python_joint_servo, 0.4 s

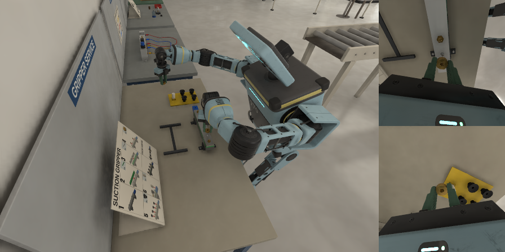R joints 110 51 -76 56 -98 100 -124, 586 -501 145, 0 1 -100, -79 -61 0, 25. L joints 123 17 -96 108 100 -84 160, 400 13 131, 0 1 -100, -94 34 0, 25. Torso joints 449. Base. Camera 655 698 877, -15 -69 -70, -98 21 1
right.servo_j([1.913, 0.889, -1.320, 0.971, -1.711, 1.748, -2.156])
right.gripper.move(0.025)
left.servo_j([2.147, 0.289, -1.681, 1.883, 1.738, -1.470, 2.794])
left.gripper.move(0.025)
torso.move(0.449)
base.move(0.000, 0.000, 0.000)

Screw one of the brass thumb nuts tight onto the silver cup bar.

right.servo_j([1.916, 0.890, -1.319, 0.973, -1.711, 1.749, -2.155])
right.gripper.move(0.000)
left.servo_j([2.135, 0.282, -1.705, 1.897, 1.715, -1.436, 2.851])
left.gripper.move(0.000)
